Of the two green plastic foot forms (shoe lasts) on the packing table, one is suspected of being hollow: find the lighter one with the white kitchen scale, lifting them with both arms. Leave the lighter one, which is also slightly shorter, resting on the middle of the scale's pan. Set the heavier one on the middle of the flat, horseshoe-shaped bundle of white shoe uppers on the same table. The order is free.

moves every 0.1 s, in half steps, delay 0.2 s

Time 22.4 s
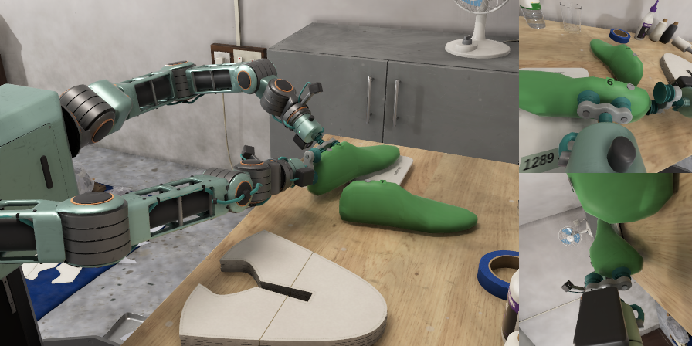C527 R525638523568521570486598485040e437614429 L535640539559547435426501433000e444621619

R502484504 L498482499
R502460504 L498460499
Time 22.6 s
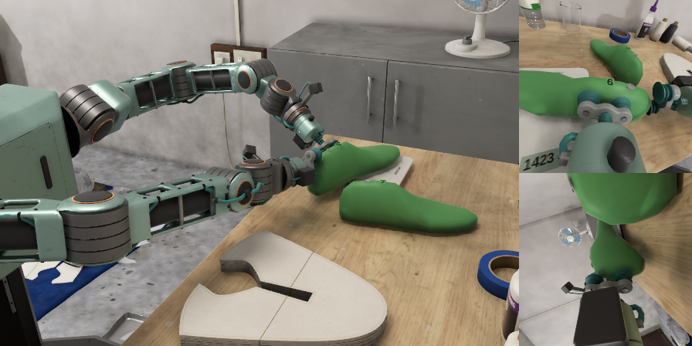C527 R526638523568521570485598485040e437614430 L535640539559548435426501433000e444621619

R499434502 L498430499
R495418496 L497412495
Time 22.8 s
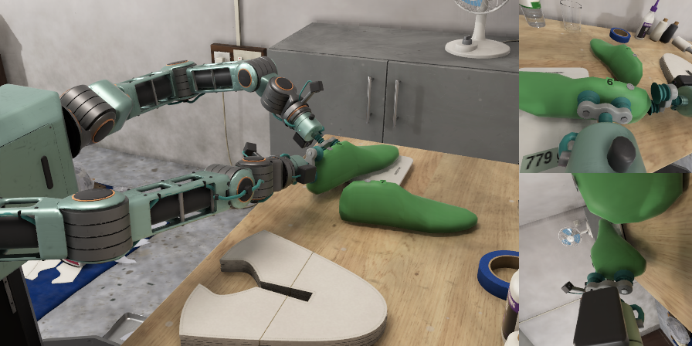C527 R526634524568521570485598485040e437611430 L535637540558549435426498433000e445620619

R491420482500502500500 L491412477501502496500
R484432466500504500500 L486424457
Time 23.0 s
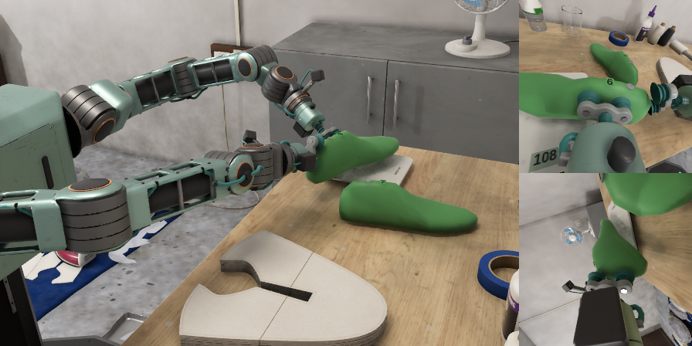C527 R526626523568521570485598485040e437606429 L535629540558549435426498433000e447617618

R474460437500506500500e490476424 L474452431
R466486412500508500500e487490403 L463478410
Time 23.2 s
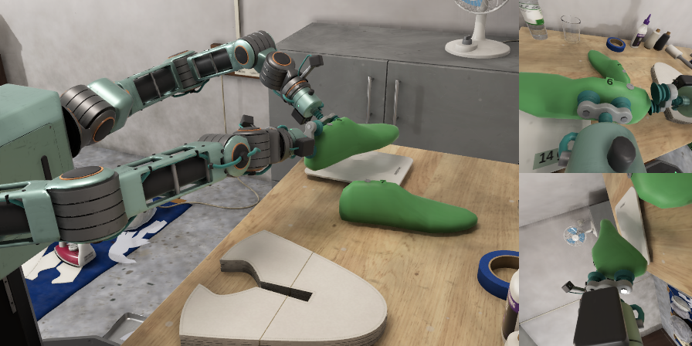C527 R524618520569522569485598485040e436600424 L534621536558549435426499433000e449612617

R467498399501510498500 L461490400
R467500399501512498500 L461488400
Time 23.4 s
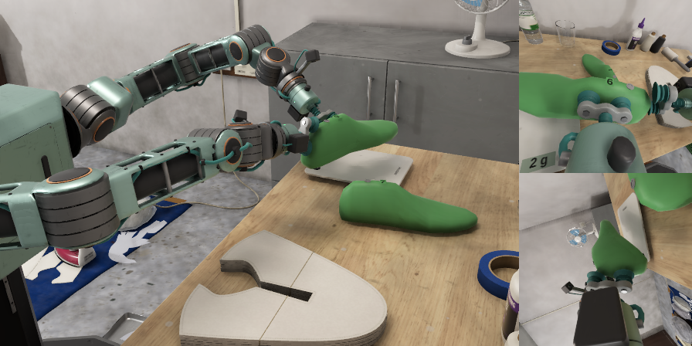C527 R519617508572522566484598485040e435599414 L529620524559549436426499432000e451607615

R463500404500514500500 L461490403
R460500404500514500500 L460490401
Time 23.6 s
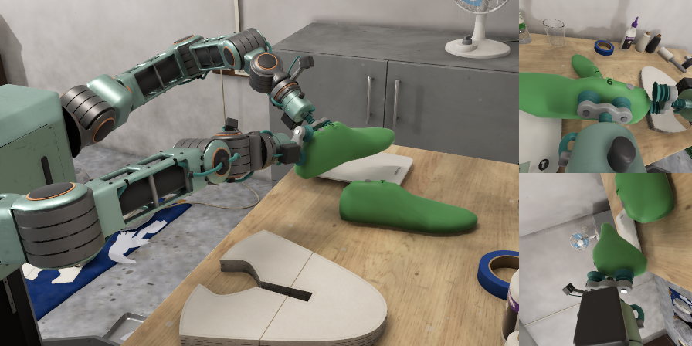C527 R517617499574521563484598486040e432598403 L527620515559549436426500432000e455600612

R460500404500512500500 L461492400
R463500404500508500500e454500415 L462492398
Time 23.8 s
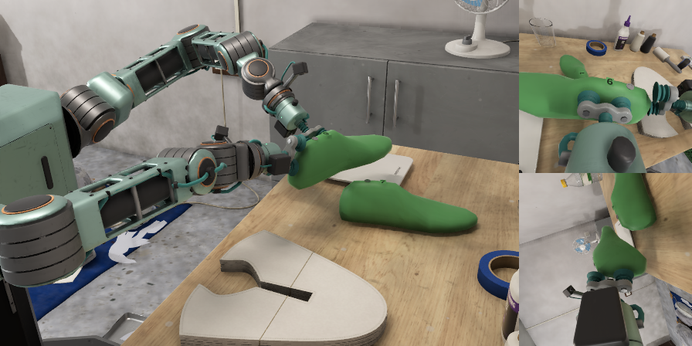C527 R512617489578521559483598487040e428597393 L523620505559549436426499432000e459592607

R461500403500504500500e450504417 L461488400
R460500401e441500417 L459488399
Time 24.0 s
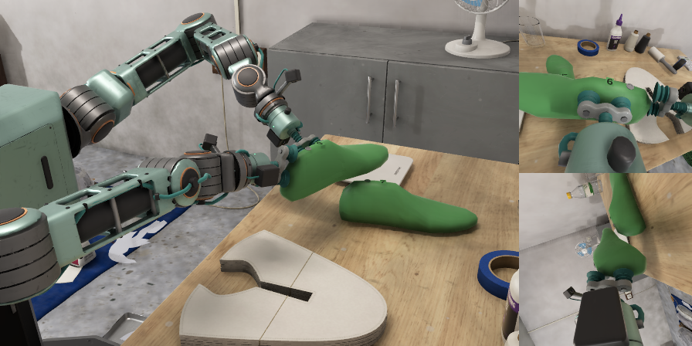C527 R508617478580521557483598488040e423596384 L519620494559549436426500433000e464584599

R461498403e437502422 L458488400
R463496404e435506428 L457492402
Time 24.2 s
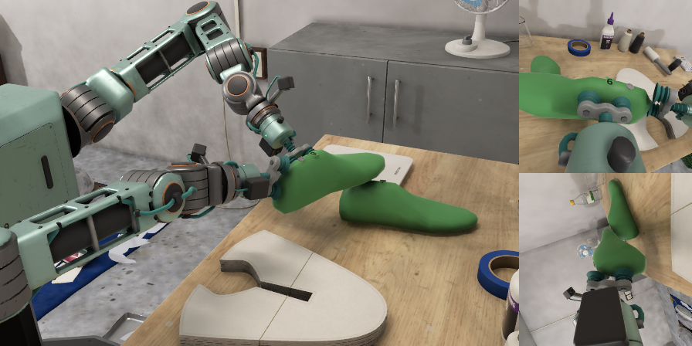C527 R504617467580521556482598488040e416596374 L515619483559549436426500433000e468576590

R463498404 L458494403
R460498404 L460496404
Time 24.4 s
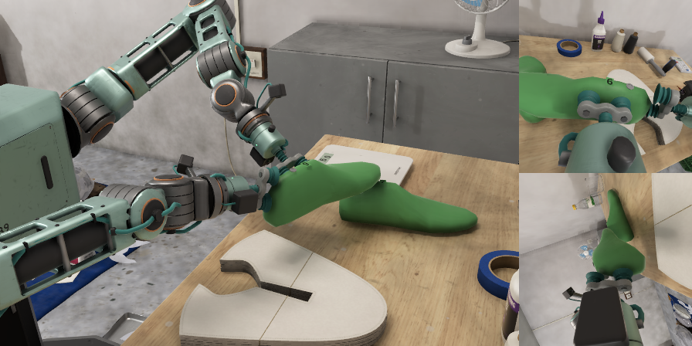C527 R500617457580521556482598488040e409597366 L510619473559549436426500432000e472569578

R463500404 L460498404
R465506408 L462502408e510474394
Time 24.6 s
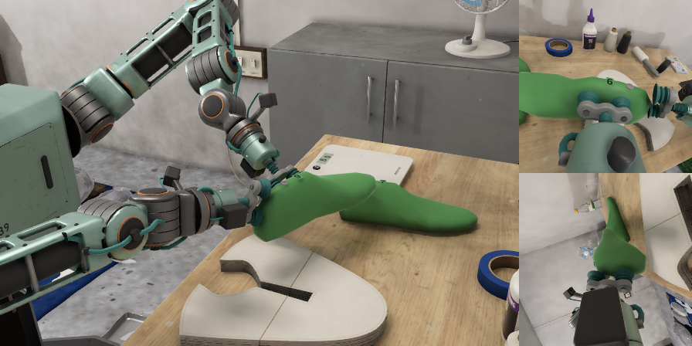C527 R494617444580521556482598488040e400597359 L505620459558549435426499433000e474563566

R470520418 L464516418
R474536429 L469528428
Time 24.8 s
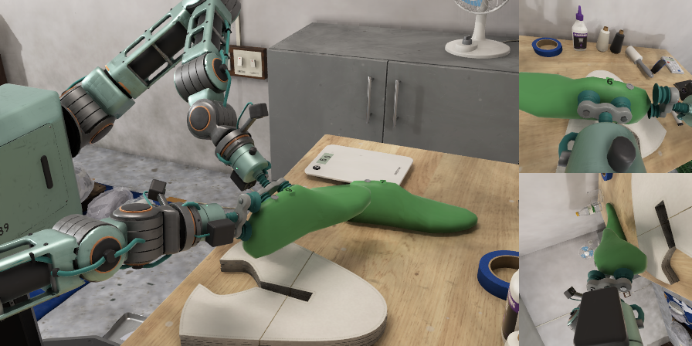C527 R491617436580521556482598488040e392598353 L502621452558549435426500433000e475560553

R476546438 L473538436
R476550444e457540477 L475540443
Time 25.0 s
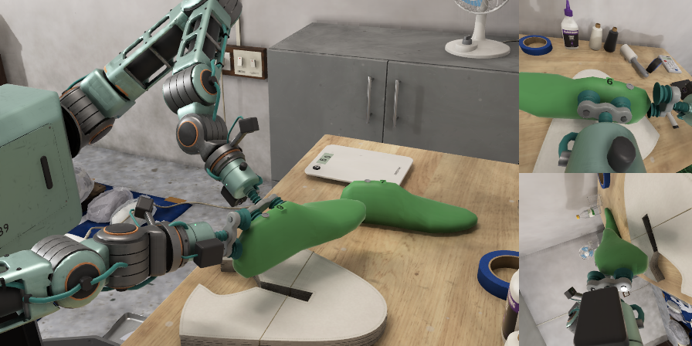C527 R488621428580521556482598488040e386601349 L499624444559549435426500433000e476560542

R482544453 L479534454
R487534466 L483524465
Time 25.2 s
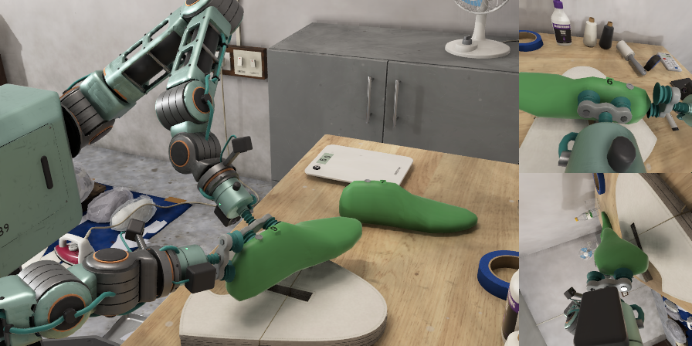C527 R486626422580521556482598488040e381605347 L497630437559549436426500433000e476561533

R493518484 L490510484
R498506496 L495498496
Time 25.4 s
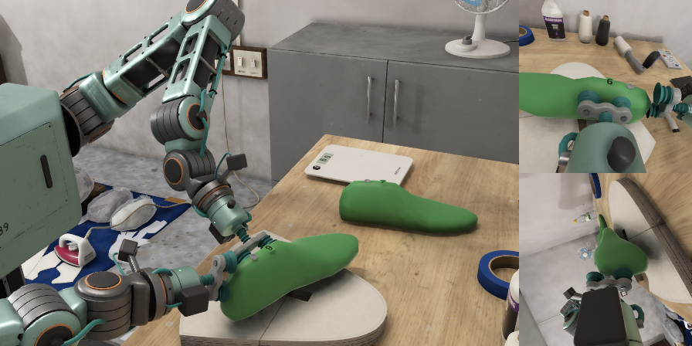C527 R484630418580521556482598488040e378607345 L495633433559549436426500433000e477562527

hold
hold
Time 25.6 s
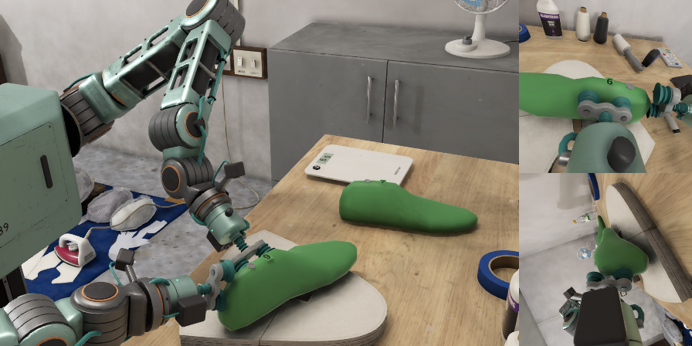C527 R484631417580521556482598488040e377608345 L495634432559549435426500433000e477563526

R500508500 L497500500
R501516498 L497508500
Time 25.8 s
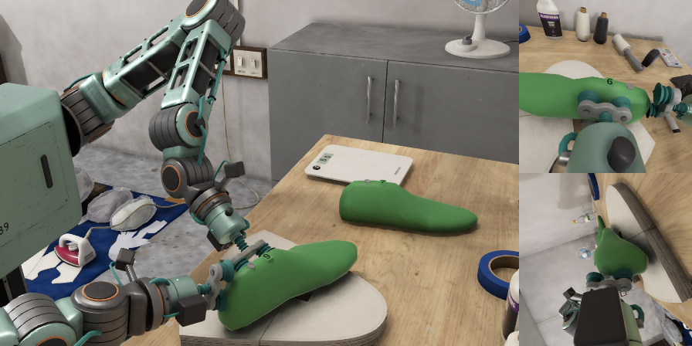C527 R484631417580521556482598488040e377608345 L495634432559549435426500433000e477563526

R501520498 L497510500
R500518500 L497510500
